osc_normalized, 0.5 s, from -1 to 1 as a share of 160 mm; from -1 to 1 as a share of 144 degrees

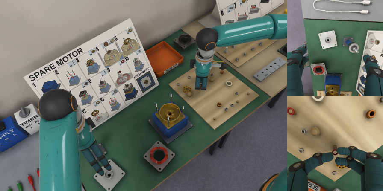R 527 -251 29, 0 0 -100, -52 85 0, 4, tips 0 -12 130, 12 12 132, -12 7 130. L 597 223 172, -1 0 -100, 97 -26 -1, 126, tips 0 75 146, 12 -74 147, -12 -74 146. Base. Camera 277 262 778, 44 -36 -82, -75 -65 -11

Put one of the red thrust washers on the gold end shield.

[0.004, 0.032, 0.060, 0.000, 0.000, -0.009, 1.00, 0.000, 0.000, 0.000, 0.000, 0.000, 0.000, 0.000, 0.000, 0.000, 0.000, 0.000, 0.000, 0.000, 0.000, 0.000, -1.00, 0.000, 0.000, 0.000, 0.000, 0.000, 0.000, 0.000, 0.000, 0.000, 0.000, 0.000, 0.000]
